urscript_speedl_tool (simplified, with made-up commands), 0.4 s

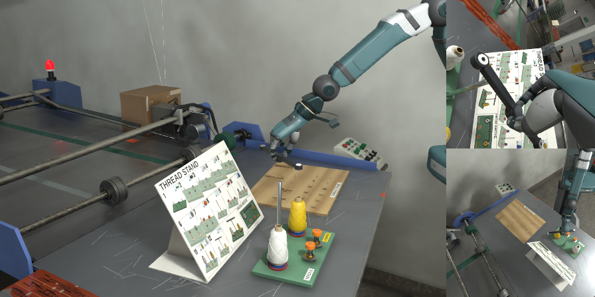R 157 472 1318, -14 94 31, -91 0 -42, 8, tips 15 31 124, 16 63 125, 6 45 63. Base. Camera 757, -1 32 95, 100 2 0

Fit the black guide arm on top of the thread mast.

speedl(in_tool([0.112, 0.064, -0.025, -0.07, 0.00, -0.20]), a=5)
rq_move(255)
set_thumb([0.000, 0.000, 0.000])
set_index([0.000, 0.000, 0.000])
set_middle([0.000, 0.000, 0.000])
set_base([0.000, 0.000, 0.000])
